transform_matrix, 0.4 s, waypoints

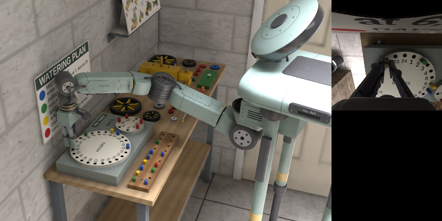R 779 347 101, 0 0 -100, 25 -97 0, 10. Base. Camera -244 1309 1045, 46 -73 -51, -84 -54 2
matrix: 0.968 0.252 0.000 0.779 0.252 -0.968 0.002 0.347 0.001 -0.002 -1.000 0.101; gripper: 0.010
base: 0.000 0.000 0.000

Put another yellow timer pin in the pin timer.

matrix: 0.967 0.253 -0.001 0.779 0.253 -0.967 -0.001 0.347 -0.001 0.001 -1.000 0.097; gripper: 0.000
